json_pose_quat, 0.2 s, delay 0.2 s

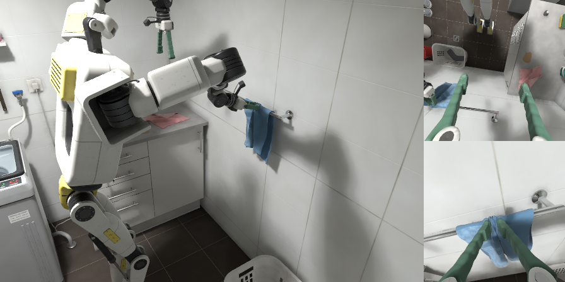R 760 -103 1185, 93 0 -38, -3 -100 -8, 14. L 448 248 1413, 0 0 -100, 0 100 0, 124. Camera -217 -1198 1776, 48 73 -48, 84 -54 1
{"right": {"position": [0.760, -0.103, 1.185], "rotation": [0.025, -0.829, 0.035, -0.557], "gripper": 0.014}, "left": {"position": [0.448, 0.248, 1.413], "rotation": [0.000, 0.000, 1.000, 0.000], "gripper": 0.124}}

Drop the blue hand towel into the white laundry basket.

{"right": {"position": [0.735, -0.103, 1.228], "gripper": 0.005}, "left": {"position": [0.449, 0.248, 1.413]}}
